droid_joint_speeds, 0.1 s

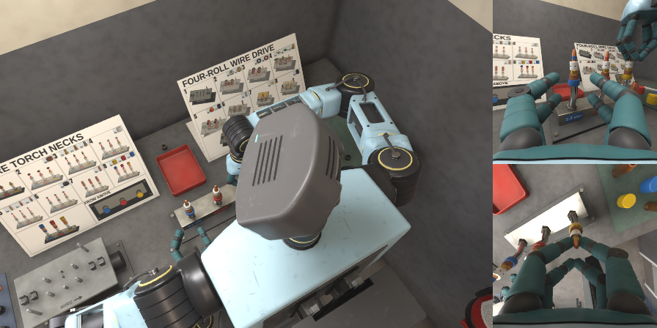R joints 73 30 -84 122 -104 95 27, 339 -44 175, 0 0 -100, -45 -89 0, 4, tips 19 -8 130, 19 12 131, -19 5 130, -19 -6 130. L joints 29 55 -121 111 -101 -92 -140, 290 151 120, 90 -38 22, -39 -92 0, 42, tips 19 29 131, 19 -30 132, -19 -29 131, -19 29 131. Torso joints 782. Base. Camera -88 165 1079, 45 -23 -86, -49 -87 -2

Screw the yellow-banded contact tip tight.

[-0.08, -0.08, 0.09, -0.11, -0.04, 0.06, 1.09, 1.00, 0.000, 0.000, 0.000, 0.000, 0.000, 0.000, 0.000, 0.000, 0.000, 0.000, 0.000, 0.000, 0.00, 0.00, 0.00, 0.00, 0.00, 0.00, 0.00, 0.62, 0.000, 0.000, 0.000, 0.000, 0.000, 0.000, 0.000, 0.000, 0.000, 0.000, 0.000, 0.000, 0.000, 0.000, 0.000, 0.00]
